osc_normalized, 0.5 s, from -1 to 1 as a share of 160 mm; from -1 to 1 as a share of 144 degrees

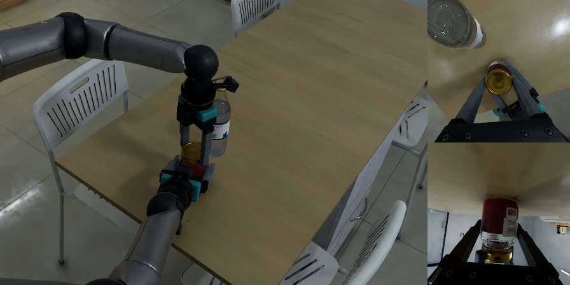R 433 303 53, 36 86 -37, -92 39 0, 71. L 428 294 106, 0 0 -100, 51 -86 0, 60. Camera 301 -448 837, 16 71 -68, 99 -15 8

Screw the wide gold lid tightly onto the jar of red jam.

[0.000, 0.000, 0.000, 0.000, 0.000, 0.000, -0.52, 0.004, -0.002, -0.001, 0.001, 0.002, -0.039, -0.25]
